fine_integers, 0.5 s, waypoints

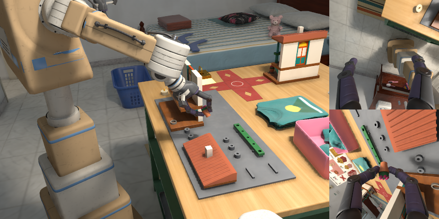R 405 -382 922, 57 -23 -79, -51 65 -56, 17, tips 0 -18 146, 0 16 146. L 357 308 1109, 0 0 -100, 0 -100 0, 126, tips 0 75 146, 0 -74 147. Base. Camera -229 -1121 1457, 47 75 -47, 82 -56 -7
40544,-38223,92152,-9612,24074,-6174,1703,0,-1752,14563,0,1611,14628,35742,30804,110921,31411,12,-31,12610,0,7457,14601,0,-7408,14654,0,0,0

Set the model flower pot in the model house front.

37590,-35390,90149,-2060,25399,-3763,211,0,-391,14100,0,-293,13884,35741,30802,110924,31409,13,-15,12610,0,7458,14601,0,-7407,14653,11,16,0
